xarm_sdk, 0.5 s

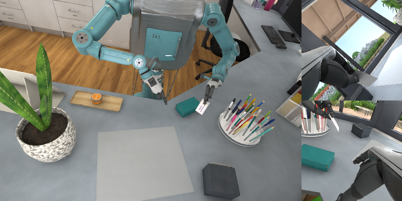R 393 23 101, -20 41 -89, 90 43 -1, 71, tips 15 -12 123, 15 105 124, 6 43 74. L 471 235 171, 70 -21 -68, -58 38 -72, 0, tips 15 -43 124, 17 -53 125, 6 -45 64. Base. Camera 1053 -88 773, -67 6 -74, -5 99 12
right.set_servo_cartesian([393.4, 22.9, 101.0, -179.5, -27.3, 115.2])
right.set_gripper_position(632)
right.move_thumb(15.0, -12.0, 123.1)
right.move_index(15.5, 105.4, 123.8)
right.move_middle(6.3, 43.4, 73.9)
left.set_servo_cartesian([470.7, 234.9, 170.7, -133.4, 8.6, -114.4])
left.set_gripper_position(0)
left.move_thumb(14.9, -43.1, 123.9)
left.move_index(16.8, -53.3, 125.0)
left.move_middle(6.4, -44.8, 63.6)
base.move(0.0, 0.0, 0.0)

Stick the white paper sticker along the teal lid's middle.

right.set_servo_cartesian([397.5, 72.5, 102.7, -180.2, -29.4, 122.9])
right.set_gripper_position(636)
right.move_thumb(15.1, -11.3, 123.2)
right.move_index(15.6, 106.0, 123.7)
right.move_middle(6.3, 43.8, 73.4)
left.set_servo_cartesian([401.6, 206.1, 135.0, -137.0, 7.1, -127.3])
left.move_thumb(16.2, -52.8, 120.4)
left.move_index(18.1, -43.1, 121.3)
left.move_middle(6.4, -44.8, 63.4)
